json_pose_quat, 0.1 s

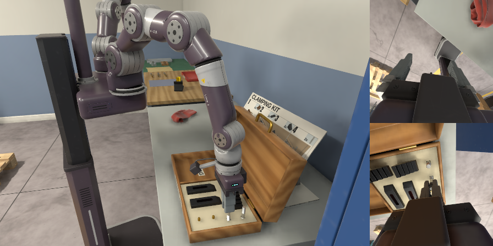R 222 -582 83, 3 -5 -100, -27 -96 4, 8. L 243 411 254, 0 1 -100, 18 -98 -1, 94. Base. Camera -110 -999 572, 39 83 -40, 90 -44 -1
{"right": {"position": [0.222, -0.582, 0.083], "rotation": [0.022, 0.990, -0.136, 0.020], "gripper": 0.008}, "left": {"position": [0.243, 0.411, 0.254], "rotation": [0.003, -0.996, -0.090, -0.003], "gripper": 0.094}, "base": [0.000, 0.000, 0.000]}

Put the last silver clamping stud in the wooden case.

{"right": {"position": [0.223, -0.584, 0.081], "rotation": [-0.003, 0.991, -0.136, -0.001], "gripper": 0.000}, "left": {"position": [0.244, 0.410, 0.254]}}
